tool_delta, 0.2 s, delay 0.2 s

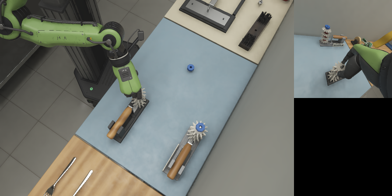R -44 780 328, 12 99 3, 26 0 -97, 18, tips 15 23 125, 15 67 126, 7 45 64, -10 42 57. Base. Camera 916, -1 93 36, 100 1 0

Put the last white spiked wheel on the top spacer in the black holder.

R500500498500500500486t500501500i500499500m500500501r500500500 B500500500
